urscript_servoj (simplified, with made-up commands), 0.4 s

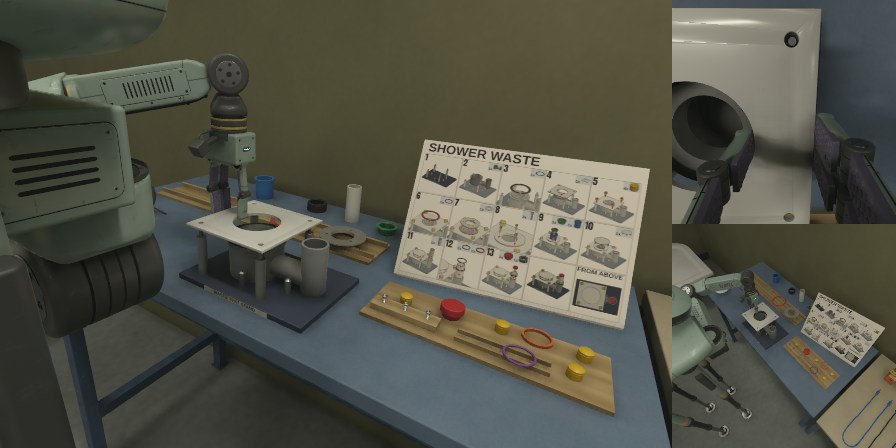R joints -86 103 66 121 66 102 139, 568 141 980, 0 0 -100, 0 100 0, 45. Torso joints 619. Base. Camera 40 -398 1252, 81 46 -37, 52 -85 7
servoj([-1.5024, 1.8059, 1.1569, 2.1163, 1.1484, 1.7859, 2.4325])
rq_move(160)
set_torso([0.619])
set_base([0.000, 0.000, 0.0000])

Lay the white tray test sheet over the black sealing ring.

servoj([-1.5045, 1.7938, 1.1703, 2.1275, 1.1622, 1.7760, 2.4302])
rq_move(180)
